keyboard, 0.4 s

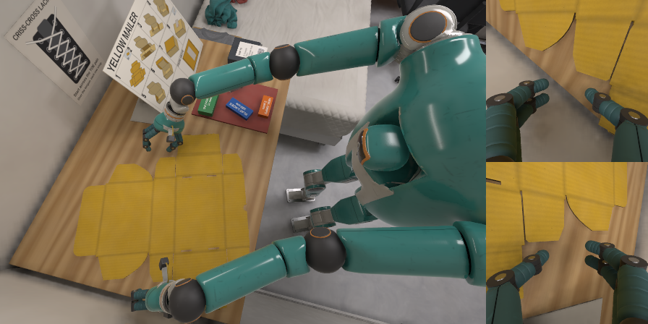R -250 694 304, -48 81 -35, -85 -53 -7, 50, tips 0 -34 146, 12 33 147, -12 33 147. L -211 691 -128, -55 83 -10, 82 56 15, 50, tips 0 34 145, 12 -33 146, -12 -33 146. Base. Camera 741, 5 94 34, 100 -5 0

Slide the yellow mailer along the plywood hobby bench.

R> d23 f18 s12 L> d15 f20 w13 e1
